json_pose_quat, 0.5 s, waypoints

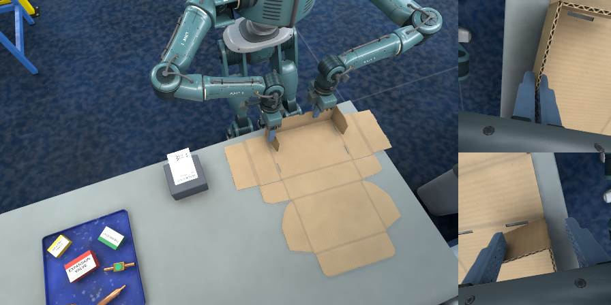R 387 -154 59, 14 -1 -99, -99 8 -14, 70. L 385 39 59, 14 0 -99, 99 -7 14, 3. Base. Camera 781 -430 876, -39 13 -91, 33 94 -1
{"right": {"position": [0.387, -0.154, 0.059], "rotation": [0.046, -0.678, 0.732, -0.050], "gripper": 0.070}, "left": {"position": [0.385, 0.039, 0.059], "rotation": [0.047, 0.729, 0.681, 0.049], "gripper": 0.003}, "base": [0.000, 0.000, 0.000]}

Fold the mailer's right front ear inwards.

{"right": {"position": [0.381, -0.115, 0.058], "gripper": 0.021}, "left": {"position": [0.384, 0.039, 0.057], "rotation": [0.045, 0.732, 0.678, 0.046], "gripper": 0.001}}
